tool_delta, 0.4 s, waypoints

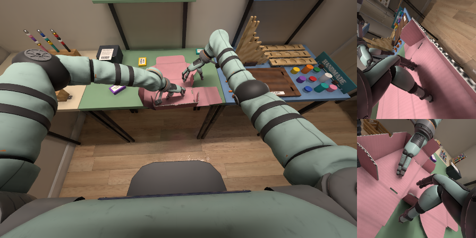R 83 485 486, 6 100 -5, -100 5 -6, 81, tips 13 -10 103, 18 89 104, 4 90 105. L -15 525 399, -5 98 19, -95 1 -30, 79, tips 13 7 104, 18 -85 106, 4 -85 106. Base. Camera 544, 1 89 45, 100 -1 0

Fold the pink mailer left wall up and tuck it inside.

R501501503500500500500t499500500i500501500m500500500 L503501515500500500499t500500500i500500500m500500500 B500500500
